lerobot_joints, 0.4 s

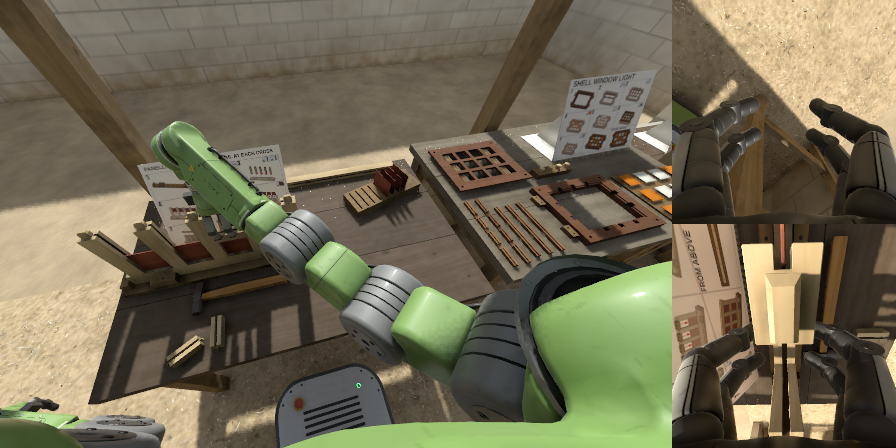R joints -38 55 26 28 128 139 -16, 564 182 934, 0 1 -100, -100 -1 0, 44, tips 19 -30 147, 18 30 147, -18 30 147, -18 -30 146. L joints 72 27 -4 75 146 108 -61, 243 692 674, 5 14 -99, 70 70 13, 50, tips 18 33 147, 18 -33 146, -18 -33 146, -18 33 147. Torso joints 625. Base. Head -14 53. Camera 106 -14 1464, 59 -15 -80, -24 -97 0
{"right_j1.pos": -37.7, "right_j2.pos": 54.9, "right_j3.pos": 25.9, "right_j4.pos": 28.0, "right_j5.pos": 127.8, "right_j6.pos": 138.6, "right_j7.pos": -15.6, "right_grip.pos": 35, "right_thumb_x.pos": 18.6, "right_thumb_y.pos": -30.4, "right_thumb_z.pos": 147.0, "right_index_x.pos": 18.4, "right_index_y.pos": 30.0, "right_index_z.pos": 146.6, "right_middle_x.pos": -18.4, "right_middle_y.pos": 30.2, "right_middle_z.pos": 146.7, "right_ring_x.pos": -18.4, "right_ring_y.pos": -30.0, "right_ring_z.pos": 146.4, "left_j1.pos": 71.9, "left_j2.pos": 26.6, "left_j3.pos": -3.8, "left_j4.pos": 75.0, "left_j5.pos": 145.6, "left_j6.pos": 108.0, "left_j7.pos": -61.2, "left_grip.pos": 40, "left_thumb_x.pos": 18.4, "left_thumb_y.pos": 33.0, "left_thumb_z.pos": 146.6, "left_index_x.pos": 18.4, "left_index_y.pos": -33.0, "left_index_z.pos": 146.3, "left_middle_x.pos": -18.4, "left_middle_y.pos": -32.9, "left_middle_z.pos": 146.4, "left_ring_x.pos": -18.4, "left_ring_y.pos": 33.1, "left_ring_z.pos": 146.5, "t1.pos": 624.6, "forward.pos": 0.0, "left.pos": 0.0, "turn_left.pos": 0.0, "pan.pos": -14.1, "tilt.pos": 52.6}

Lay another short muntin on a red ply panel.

{"right_j1.pos": -38.2, "right_j2.pos": 62.9, "right_j3.pos": 34.8, "right_j4.pos": 16.3, "right_j5.pos": 118.9, "right_j6.pos": 150.1, "right_j7.pos": -24.0, "right_grip.pos": 36, "right_thumb_x.pos": 18.6, "right_thumb_y.pos": -31.0, "right_thumb_z.pos": 146.9, "right_index_x.pos": 18.4, "right_index_y.pos": 30.9, "right_index_z.pos": 146.6, "right_middle_x.pos": -18.4, "right_middle_y.pos": 31.0, "right_middle_z.pos": 146.7, "right_ring_x.pos": -18.4, "right_ring_y.pos": -30.8, "right_ring_z.pos": 146.4, "left_j1.pos": 71.9, "left_j2.pos": 26.6, "left_j3.pos": -3.8, "left_j4.pos": 75.0, "left_j5.pos": 145.6, "left_j6.pos": 108.1, "left_j7.pos": -61.2, "left_grip.pos": 40, "left_thumb_x.pos": 18.4, "left_thumb_y.pos": 32.9, "left_thumb_z.pos": 146.6, "left_index_x.pos": 18.4, "left_index_y.pos": -33.1, "left_index_z.pos": 146.2, "left_middle_x.pos": -18.4, "left_middle_y.pos": -33.1, "left_middle_z.pos": 146.3, "left_ring_x.pos": -18.4, "left_ring_y.pos": 33.5, "left_ring_z.pos": 146.5, "t1.pos": 624.5, "forward.pos": 0.1, "left.pos": 0.0, "turn_left.pos": 0.0, "pan.pos": -14.1, "tilt.pos": 52.6}
